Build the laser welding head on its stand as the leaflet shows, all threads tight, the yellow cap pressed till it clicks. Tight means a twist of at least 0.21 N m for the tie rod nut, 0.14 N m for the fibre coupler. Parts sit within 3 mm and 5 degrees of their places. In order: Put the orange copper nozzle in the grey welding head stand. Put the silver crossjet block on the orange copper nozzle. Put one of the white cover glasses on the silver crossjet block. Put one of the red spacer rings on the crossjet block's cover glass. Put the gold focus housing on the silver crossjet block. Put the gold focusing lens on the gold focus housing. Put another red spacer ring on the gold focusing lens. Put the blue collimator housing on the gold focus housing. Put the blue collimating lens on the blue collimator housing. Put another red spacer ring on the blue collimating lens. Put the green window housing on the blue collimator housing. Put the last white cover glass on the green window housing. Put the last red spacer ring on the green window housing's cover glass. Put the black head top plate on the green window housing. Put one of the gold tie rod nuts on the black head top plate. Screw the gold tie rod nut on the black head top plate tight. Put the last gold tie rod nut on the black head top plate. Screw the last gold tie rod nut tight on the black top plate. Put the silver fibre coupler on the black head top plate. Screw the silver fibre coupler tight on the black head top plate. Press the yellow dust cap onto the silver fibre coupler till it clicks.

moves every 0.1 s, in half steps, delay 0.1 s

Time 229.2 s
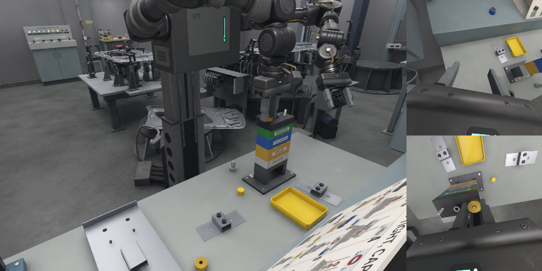C527 R548573420500600500414500449027e496483410 L626580461509570429401500487066e647507566

R502502502500616500500e477496488
R504502501500618500500e475496487
R504502501500616500500
R504502501500616500500e477502486
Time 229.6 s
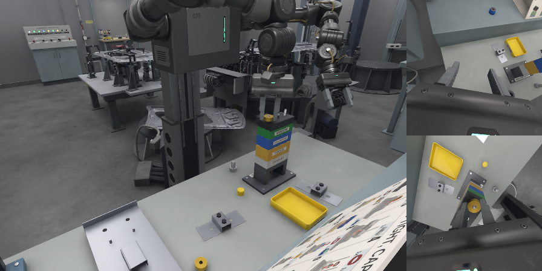C527 R548573420500600500405500531027e496482411 L625580461509570429401500487066e647507566

R504502501500616500500
R504502501500618500500e475498487
R504502501500620500500e475498487
R504502501500612500500
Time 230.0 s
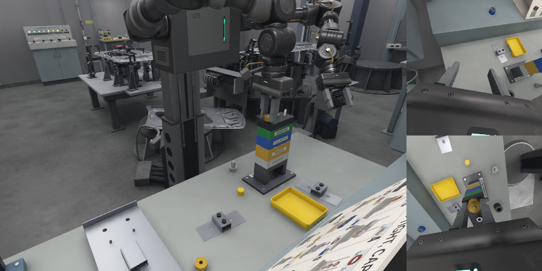C527 R548574420500600500470500595028e496482411 L625580461509570429401500487066e647507566

R504502501500578500500e474506483
R502504502500540500500
R502504502500514500500
hold
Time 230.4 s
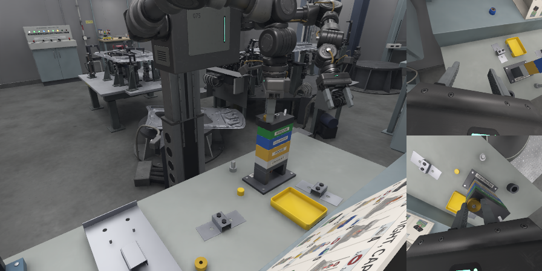C527 R549574420500600500516500599029e496483410 L626580461509570429401500487066e647507566

hold
R502502502500500500515
R502502502500500500509
hold
hold
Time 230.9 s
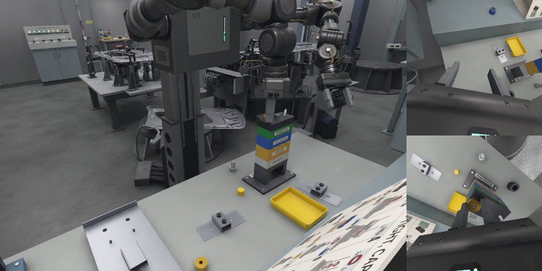C527 R549574420500600500517500599038e496483410 L626580461509570429401500487066e647507566

hold
hold
R500484498498498500500e471484490
R495470495498496502512e465472491
R478470484501490504500e454472485
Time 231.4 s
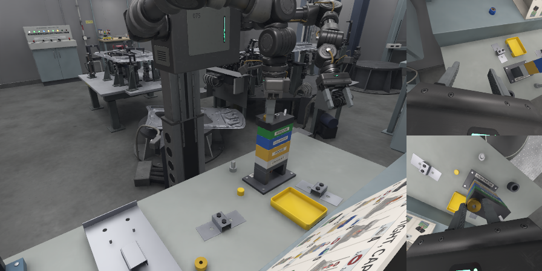C527 R548573420500600500517500599038e496482410 L626580461509570429401500487066e647507566

R459486472501484506500
R439500453502476508500
R424512440500468508500
R423520432500464510500
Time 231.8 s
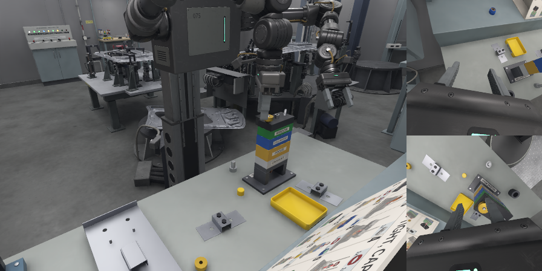C527 R540569414496600500505500600050e489478408 L626580461509570429401500487066e647507566

R425526432498464511500e433504473
R429530433498464511500e440506478
R431534433496464511500e442512477
R436544428496464511500e450522478
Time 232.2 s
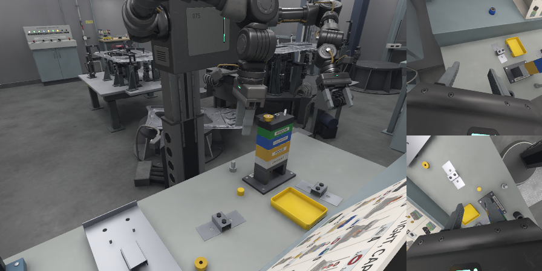C527 R524574399490599498479500598050e479478404 L625580461509570429401500487066e647507566

R442552426496464511500e459528480
R450556425494464511500
R456558425494464509500e467550478
R462564426494464509500e469558478
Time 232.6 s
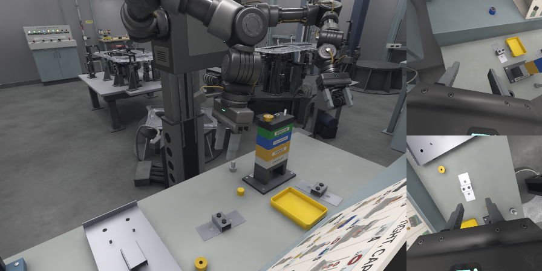C527 R511584383483598492454500589050e475483401 L625580461509570429401500487066e647507566

R468570427491464508500e473570479
R474574424491464508500e474580481
R475580421491464508500e472590483
R478580423491464506500e471590488
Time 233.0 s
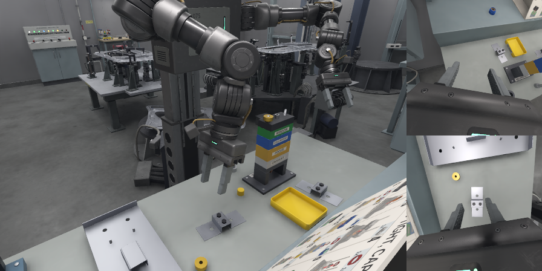C527 R504598367481597483432499573050e472497398 L626580461509570429401500487066e647507566

R480580423489464506500e472592494
R481574426489466504500e473588496
R484568432491468504500e476576503
R487554448492474502500e480558502
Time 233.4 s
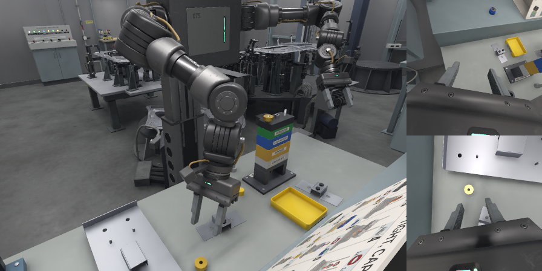C527 R499614350482594472416499554050e470514397 L626580461509570429401500487066e647507566

R492536463492482502500
R498518482
R503506495
hold
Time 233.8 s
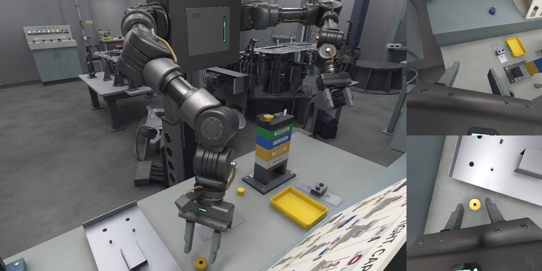C527 R496622341484593466409500541050e470522398 L625580461509570429401500487066e647507566

R503502504
hold
hold
R500516498500498500500
R499532496
